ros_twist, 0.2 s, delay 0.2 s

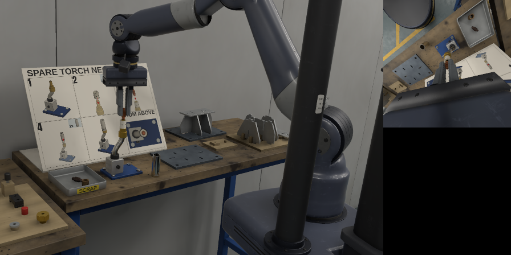R 499 308 184, 0 0 -100, 4 100 0, 10. Base. Camera -654 675 513, 86 -43 -29, -43 -90 8

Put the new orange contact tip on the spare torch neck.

twist: {linear: {x: 0.000, y: 0.000, z: -0.014}, angular: {x: 0.00, y: 0.00, z: 0.00}}
gripper: {position: 0.000}
cmd_vel: {linear: {x: 0.000, y: 0.000}, angular: {z: 0.00}}
